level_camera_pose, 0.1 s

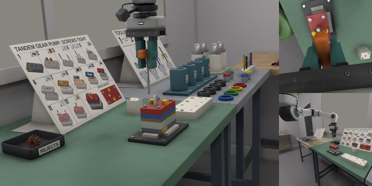R 13 130 955, 0 100 0, -88 0 48, 21. Base. Camera 1169, -1 21 98, 100 6 0
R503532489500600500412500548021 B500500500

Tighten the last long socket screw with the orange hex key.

R505532491500600500400500498000
